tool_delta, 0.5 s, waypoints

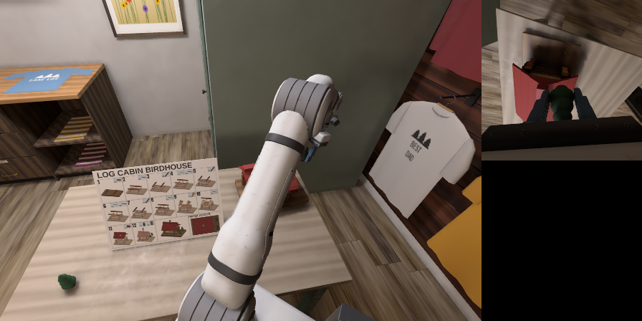R 244 562 651, -21 97 -12, 52 1 -85, 40. Base. Head -59 42. Camera 793, 0 67 74, 100 0 0

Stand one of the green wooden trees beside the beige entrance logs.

R540514614500500503491 B500500500
